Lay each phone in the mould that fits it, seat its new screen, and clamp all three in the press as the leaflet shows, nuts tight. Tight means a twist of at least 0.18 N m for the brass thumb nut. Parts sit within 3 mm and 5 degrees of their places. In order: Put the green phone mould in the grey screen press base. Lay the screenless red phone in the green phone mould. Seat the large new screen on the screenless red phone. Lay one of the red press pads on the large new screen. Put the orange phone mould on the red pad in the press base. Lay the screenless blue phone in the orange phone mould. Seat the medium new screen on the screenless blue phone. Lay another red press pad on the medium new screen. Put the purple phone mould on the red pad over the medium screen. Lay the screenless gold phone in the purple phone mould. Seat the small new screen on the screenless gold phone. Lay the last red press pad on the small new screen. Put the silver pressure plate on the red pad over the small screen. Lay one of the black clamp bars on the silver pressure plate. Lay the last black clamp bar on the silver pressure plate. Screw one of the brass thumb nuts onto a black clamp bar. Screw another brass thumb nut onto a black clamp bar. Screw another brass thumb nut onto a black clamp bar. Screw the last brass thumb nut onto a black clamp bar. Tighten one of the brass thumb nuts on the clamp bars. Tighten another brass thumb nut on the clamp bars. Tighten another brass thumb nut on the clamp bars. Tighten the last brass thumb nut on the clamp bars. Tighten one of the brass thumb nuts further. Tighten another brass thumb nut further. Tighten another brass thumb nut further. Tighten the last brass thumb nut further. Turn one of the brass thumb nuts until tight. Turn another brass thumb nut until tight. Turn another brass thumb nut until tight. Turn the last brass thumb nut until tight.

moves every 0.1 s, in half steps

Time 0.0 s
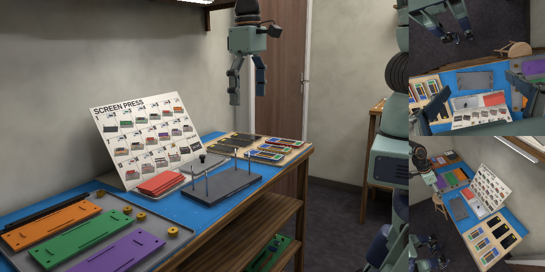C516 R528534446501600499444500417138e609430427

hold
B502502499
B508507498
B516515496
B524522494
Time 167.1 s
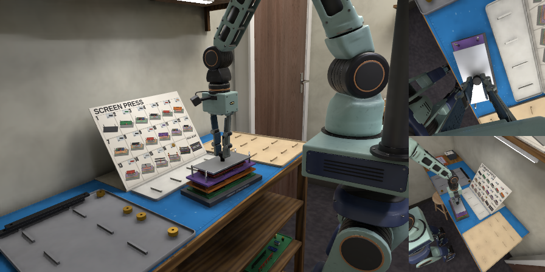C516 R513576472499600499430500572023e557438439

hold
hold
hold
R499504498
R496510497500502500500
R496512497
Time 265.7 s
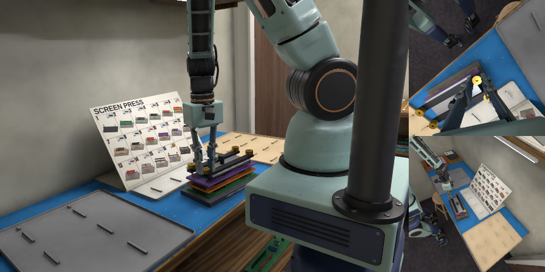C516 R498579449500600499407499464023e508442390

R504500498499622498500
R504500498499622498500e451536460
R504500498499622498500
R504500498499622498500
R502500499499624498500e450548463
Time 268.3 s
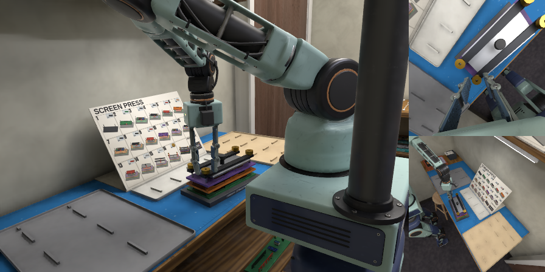C516 R499579446499600501596500527037e479475369

R501494502502472499500
R503488501502436499500
R503484501500410500500e524462508
R503482505500394500500e529456512
R505480511500386500500
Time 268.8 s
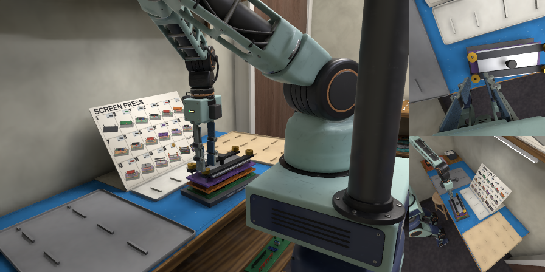C516 R501575447498600501554500584037e484467371

R508478516500384500500
R513478527500384500500
R517484534500386500500e540450549
R523492542500384500500e539456561
R527496549502386499500e539460570
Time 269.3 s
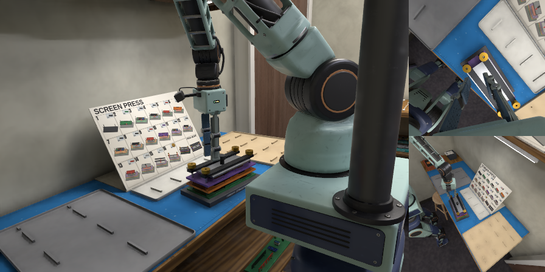C516 R506572458498600499450500587037e495452383

R529498553502386499500e543464572
R531500554500384500500e544470574
R531500554500384500500e546476569
R530498550500386500500e544480561
R530498550500386500500e542484557
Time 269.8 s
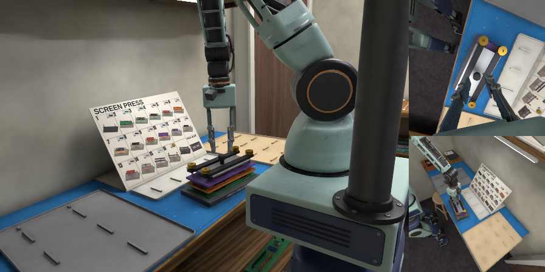C516 R512571473500600498400500497037e507445403

R530498552500386500500e541490555
R530500552501384502500e539494555
R530502550501384502500
R529504548502386499500
R526502547502386499500
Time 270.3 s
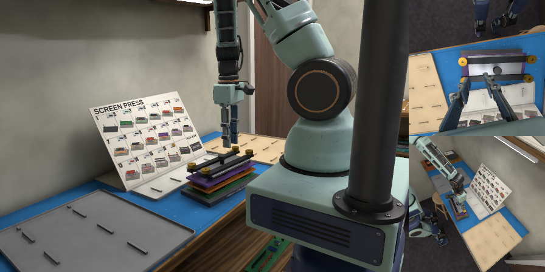C516 R518572485501600498446499416037e517444418

R521504541501384502500
R517508534501386502500e529504535
R514514524502386499500
R511520517502384499500
R505520511500386500500
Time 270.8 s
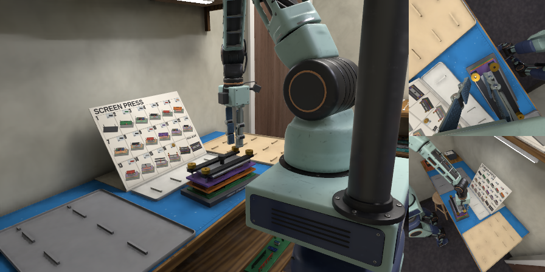C516 R522575491502600501558499419037e526445428

R503518505500386500500
R500518500501396502500e521500516
R499516498501410502463e528500515
R499510498500442500500e529500512
hold
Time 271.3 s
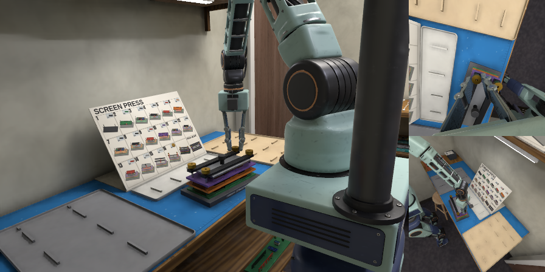C516 R523579491501600501598500482025e533445433

R502500499500496500500
hold
hold
R502500499500552500500
R502500499500602500500
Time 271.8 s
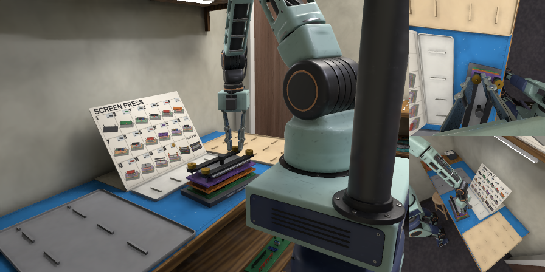C516 R523579491501600501595500469025e532445433

R502500499500620500500
R503498501500622500500e461506488
R503498501499622498500
R502498499499622498500
R502498499499622498500
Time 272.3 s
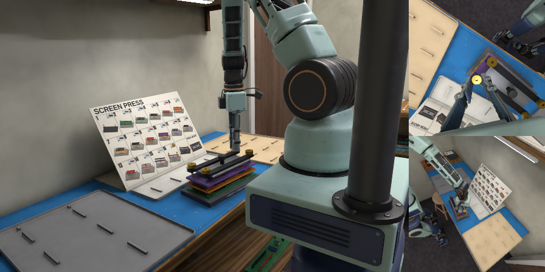C516 R522579493501600500503500400024e523447430

R502498499499622498500
R504498498499622498500e453516488
R504498498499620498500
R504498498499620498500
R503498496499622498500e452522488
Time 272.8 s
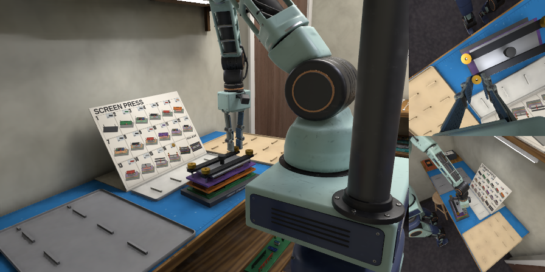C516 R523579495500600499412500453024e513451428

R503500496499624498500
R503498496499624498500
R501498497499620498500e452532488
R501498497500620500500
R500500496500620500500e452536488
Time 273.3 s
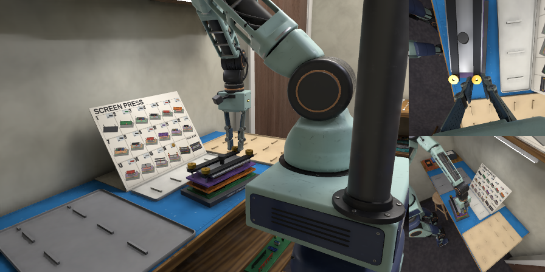C516 R526579495499600499420499560024e501458425

R500500496500622500500
R498500496500622500500
R498500496498622501500e458542492
R499498498498622501500
R499498498499620498500
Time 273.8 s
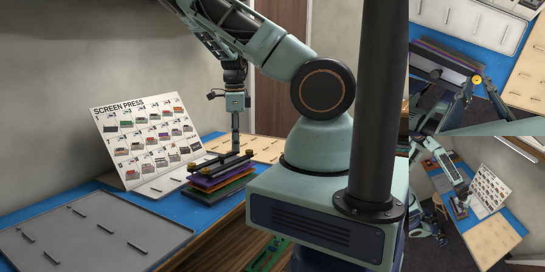C516 R526579492498600501520500598024e490468423

R497498499499622498500e464544491
R497498499500622500500
R497498499500620500500e470542495
R497500499500620500500
R498500501500620500500
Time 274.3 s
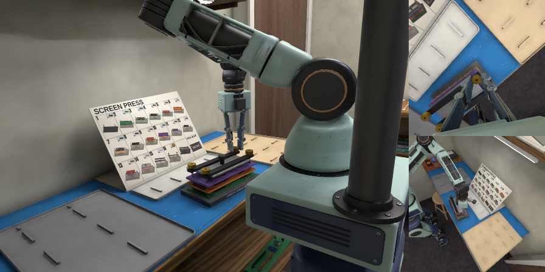C516 R524579491500600502597500524024e482479422

R498500501500612500500e480536496
R498500501500570500500
hold
R498500501500504500500
hold
hold
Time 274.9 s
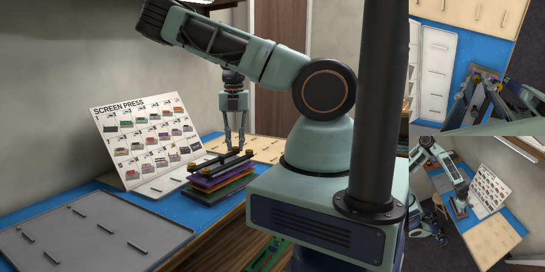C516 R523579491500600501598500482024e480484421

R498500501500500500514
R498500501500500500512
hold
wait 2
R500500500
hold
